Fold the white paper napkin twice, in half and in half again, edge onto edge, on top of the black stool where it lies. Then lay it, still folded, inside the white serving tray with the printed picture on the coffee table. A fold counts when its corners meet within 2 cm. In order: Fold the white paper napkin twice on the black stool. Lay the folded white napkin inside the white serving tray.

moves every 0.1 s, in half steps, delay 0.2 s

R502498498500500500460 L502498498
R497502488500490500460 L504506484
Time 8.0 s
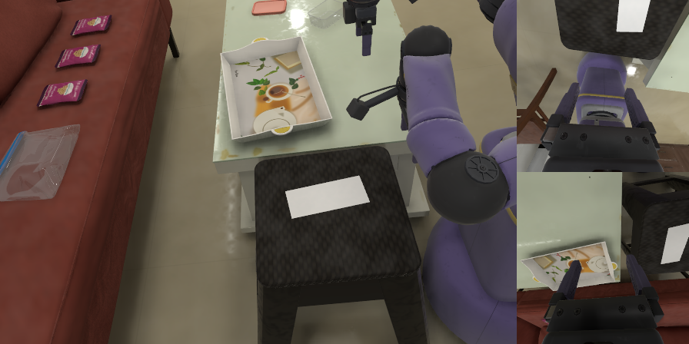C548 R536643463500600500502500400068e585604491 L544641383500600500498500600068e544602327

R491508473500474500460 L504518462
R484514458500466500462 L504528438
R477520445500464500500 L506536418
R476524439500464500500 L507540410
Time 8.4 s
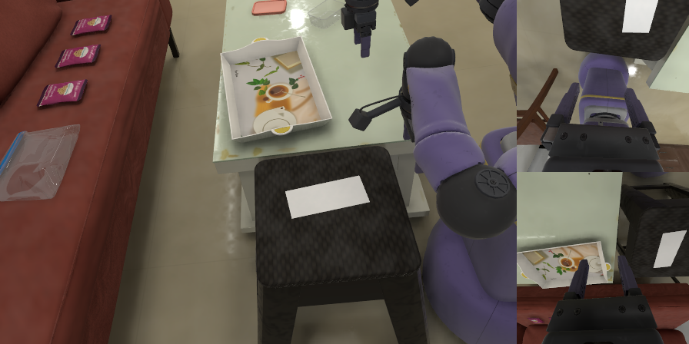C548 R535645459501600500515500401036e582604490 L544644377500600500498500600068e545604323

R476524439500464502500 L507540410
R474524439500464502500 L507542410
R474526439500464502500 L507542410
R474526439498464500500e442494462 L507538412
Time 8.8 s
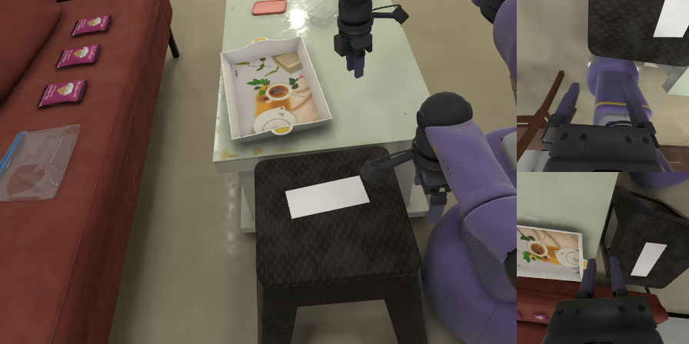C548 R530650447501600501538500408020e571601486 L545652360500600501498499600068e559610305

R476526441498464500500 L508534420
R476528441500464502500 L507530434
R476530441500464502500 L503522452
R474532443498464502500 L501512472
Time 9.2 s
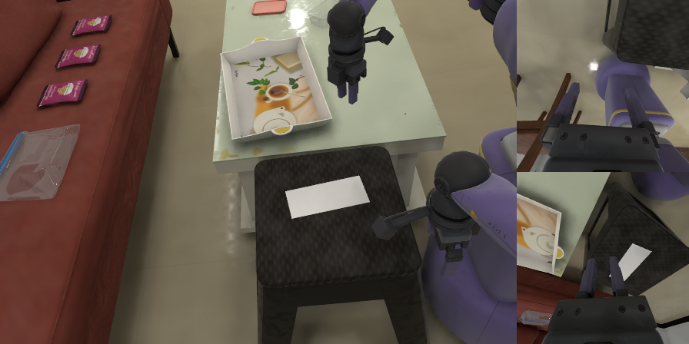C548 R523657432501600501565500424020e559601477 L547662339500600501498499600068e579612294

R475532445498464502500 L501502490
R477534445500464502500 L502498498
R475534445500464502500 L502498500500500500500
R477536447500464500500
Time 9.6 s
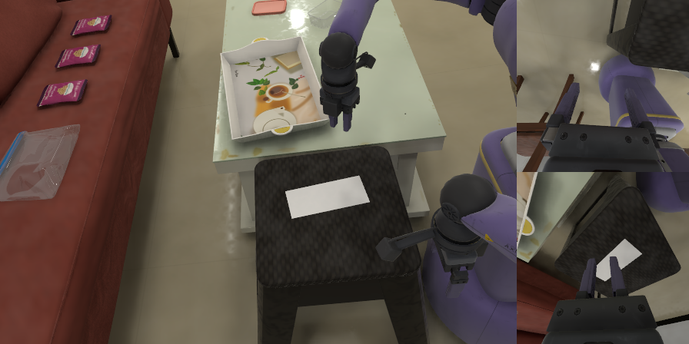C548 R518664419500600500584500445020e548604467 L547664334500600500498500600068e585612292

R477540449498464502500
R479544452498464502500e476526441
R481546454500464502500
R482544458500464502500
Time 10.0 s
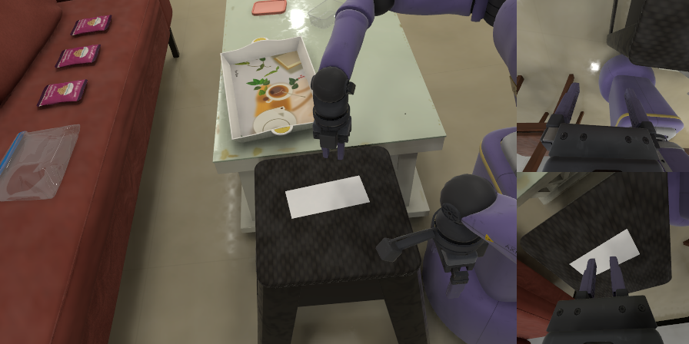C548 R512674407501600500596499471020e542609455 L547664334500600500498500600068e585611292

R485544466500464502500
R489538475498464502500
R492528483498464502500
R497516492500472502500
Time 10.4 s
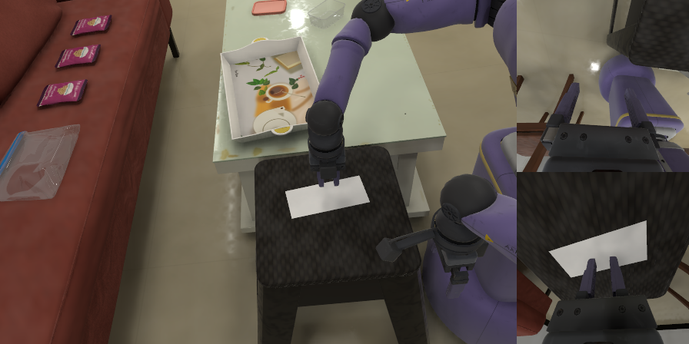C548 R509683399501600501600499495020e538615443 L547664334500600500498500600068e585611292

hold
hold
R500498502
hold
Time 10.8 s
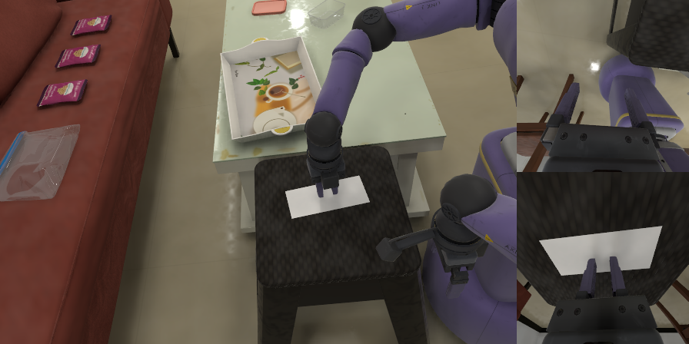C548 R508687396500600500599500515020e538619439 L547664334500600500498500600068e585611292

hold
L504498502
hold
hold
hold
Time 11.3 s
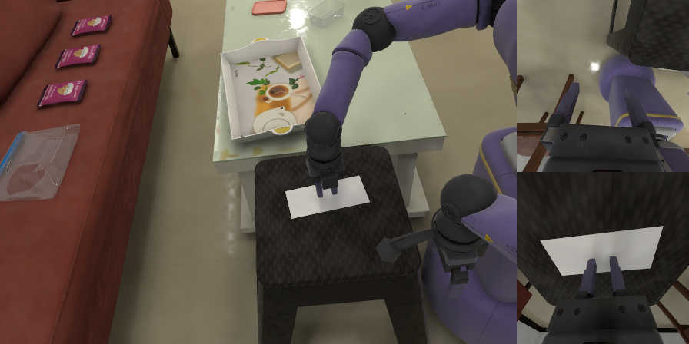C548 R507687396500600500599500514020e538619439 L547664334500600500498500600068e585611292

R502502502
R502506500
R500508500
R500508500
R502508500
